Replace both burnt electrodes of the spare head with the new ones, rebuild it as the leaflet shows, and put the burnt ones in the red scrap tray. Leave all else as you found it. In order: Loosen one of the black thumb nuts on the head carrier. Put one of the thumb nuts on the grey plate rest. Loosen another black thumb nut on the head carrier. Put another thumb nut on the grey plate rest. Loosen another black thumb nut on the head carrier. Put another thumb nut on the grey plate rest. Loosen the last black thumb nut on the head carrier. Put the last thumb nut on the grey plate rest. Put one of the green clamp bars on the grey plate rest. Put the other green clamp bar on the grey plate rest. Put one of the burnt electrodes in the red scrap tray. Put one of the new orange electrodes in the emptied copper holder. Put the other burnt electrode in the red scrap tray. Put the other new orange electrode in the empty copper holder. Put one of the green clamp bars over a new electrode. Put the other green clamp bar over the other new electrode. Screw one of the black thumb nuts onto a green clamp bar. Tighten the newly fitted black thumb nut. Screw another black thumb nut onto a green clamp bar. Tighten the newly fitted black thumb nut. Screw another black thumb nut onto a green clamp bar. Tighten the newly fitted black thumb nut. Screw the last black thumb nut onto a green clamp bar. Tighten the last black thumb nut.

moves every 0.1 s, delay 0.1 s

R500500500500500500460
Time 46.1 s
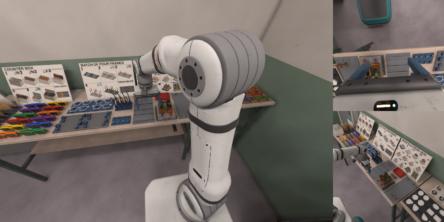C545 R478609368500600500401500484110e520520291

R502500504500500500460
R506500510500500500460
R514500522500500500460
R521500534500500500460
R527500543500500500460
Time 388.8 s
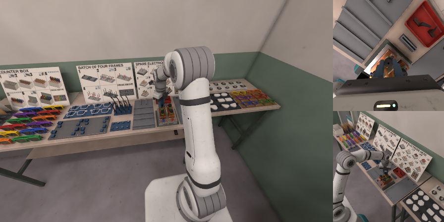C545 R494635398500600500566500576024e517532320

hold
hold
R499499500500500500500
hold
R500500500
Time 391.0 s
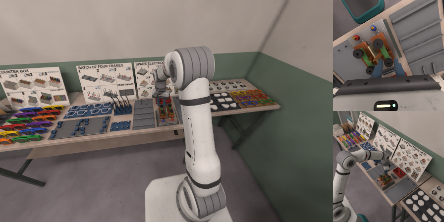C545 R494635399500600500401500512031e517532320

R500500500500447500500
R500500500500447500500
R500500500500447500500
R501500500500448501500
R500500500500448501500
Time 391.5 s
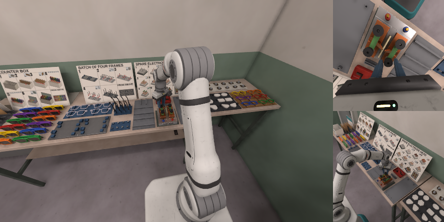C545 R493635399500600500428500431031e517532320

R500499500500447500500
R500499500501447500500
R500500500501447500500
R500500499500451500482
R500500499500469500500
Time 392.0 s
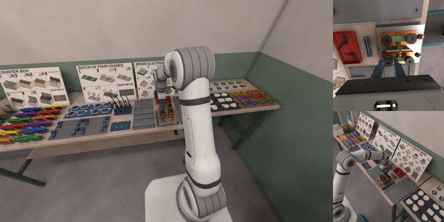C545 R493635399499600500526500404031e517532320

R500500500500488500500
hold
R501499500500504500500
R501500500500524500500
R501500500500545500500
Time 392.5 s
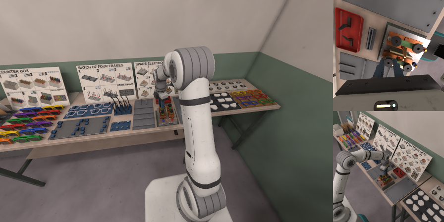C545 R493635398499600500551500414024e517532320

R501499500500555500500
R501499500500557500500
R501499499499557500500
R501499499499557500500
R501499499499557500500
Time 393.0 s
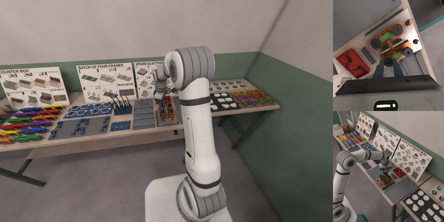C545 R493635399499600500461500408024e517532320

R501500499499557500500
R501500499499558500500
R501499499499558500500
R500499499499557500500
R500499499500557500500
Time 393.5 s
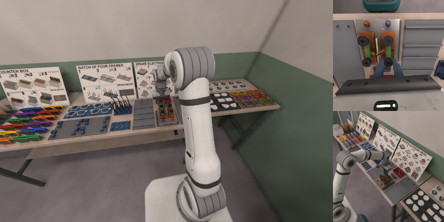C545 R494635399500600500401500488024e517532320

R500499499500557500500
R500499499499557500500
R500499499499557500500
R500499499499557500500
R500499499499557500500
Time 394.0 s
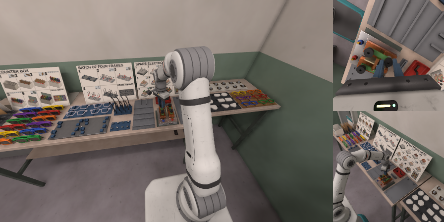C545 R494635398500600500440500580024e517532320

R500499499499556500500
R500500499499550500500
R500500500500540499500
R500500500500524499500
hold
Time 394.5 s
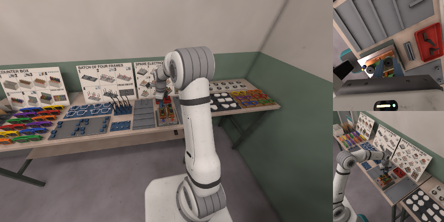C545 R494635398500600499520501598025e517532320

hold
hold
R501500499500519500500
R501500499500534500500
R500500500500526500500
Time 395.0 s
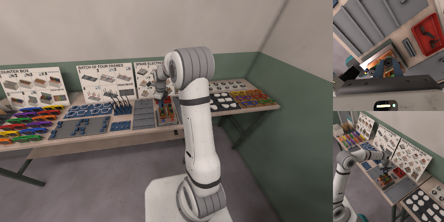C545 R494635398501600499543500590024e517532320

hold
R500500500500504500500
hold
R500500500500502500515
R500500500500502500508
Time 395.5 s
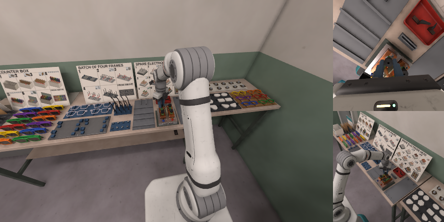C545 R494635398500600499561500579024e517532320

hold
hold
hold
hold
R500496500
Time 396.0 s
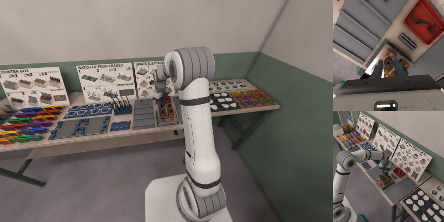C545 R494635398500600499562500578032e517532320

R500491500
R500485500
R500482500500497500540
R500481500500484500540
R501481499500468500540
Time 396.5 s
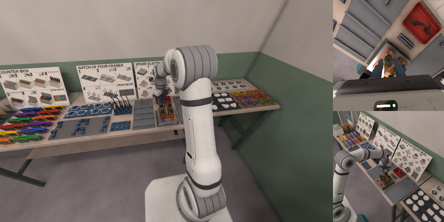C545 R494629398500600499559500581032e518530318

R502479498500456500540
R503478496500450500540
R503479495500448500540
R505481494500448500540
R506483492499448500540
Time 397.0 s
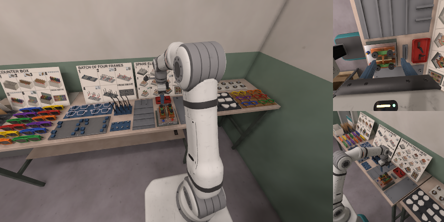C545 R496618396501600500478500598075e520528313

R507484491499448500500
R508487489500447500500
R510490487500447500500
R512492485500448500500
R513494485500451500500
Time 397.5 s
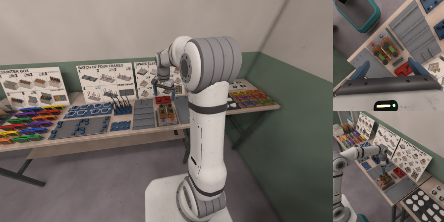C545 R499611392500600500411500546110e522524306

R511496488500461500500
R507499491499473500500
R503500495499486500500
hold
hold
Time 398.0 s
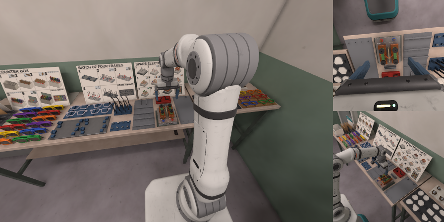C545 R504610387500600500401500485110e525522300

hold
hold
hold
hold
hold
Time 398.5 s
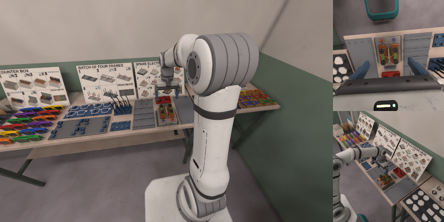C545 R504610387500600500401500485110e525522300

hold
hold
hold
hold
hold
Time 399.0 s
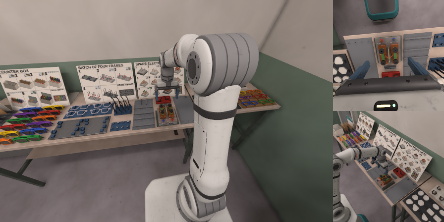C545 R504610387500600500401500485110e525522300

done
